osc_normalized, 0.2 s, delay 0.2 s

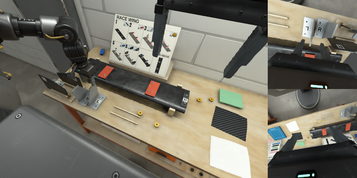R 315 23 542, 0 0 -100, 0 100 0, 110. L 420 454 159, 1 0 -100, 2 100 0, 52. Base. Head 26 52. Camera 117 34 679, 55 27 -79, 44 -90 0

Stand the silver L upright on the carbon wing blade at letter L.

[0.000, 0.000, 0.000, 0.000, 0.000, 0.000, -1.00, -0.003, 0.003, -0.001, 0.002, -0.007, 0.008, 0.00, 0.000, 0.000, 0.000, 0.000, 0.000]
